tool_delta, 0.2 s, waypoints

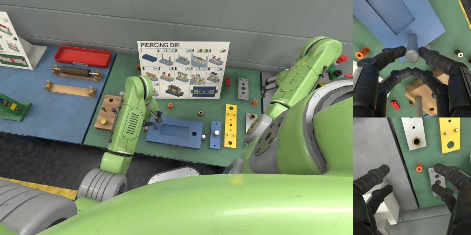R 428 634 372, 0 100 0, -92 0 38, 66, tips 18 -41 147, 18 41 147, -18 41 147, -18 -41 147. L -119 704 291, 1 100 0, -75 1 -66, 15, tips 18 15 146, 18 -16 147, -18 -6 144, -18 6 144. Base. Head -13 67. Camera 826, 0 92 39, 100 0 0

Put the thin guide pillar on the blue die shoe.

R500500502500500500501t500500500i500500500m500500500r500500500 L500501501500500500503t500502500i500498500m500499500r500501500 B500500500 E500500
